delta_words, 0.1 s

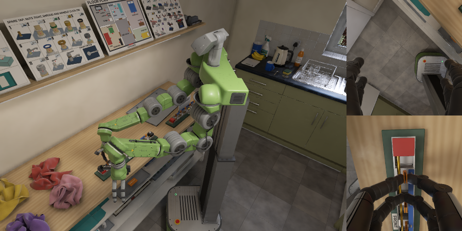R -345 1124 995, 0 100 0, -79 0 61, 0, tips 18 -5 146, 18 10 146, -18 4 145, -18 -5 145. L -197 922 661, 0 100 0, -4 0 100, 126, tips 18 74 147, 18 -74 147, -18 -74 147, -18 74 147. Base. Camera 2068, 3 60 80, 100 -5 0

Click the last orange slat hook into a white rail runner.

R up 1 away 2 open 1t500525484i500459471m500465473r500535474 L right 0 tipaway 0 B500500500
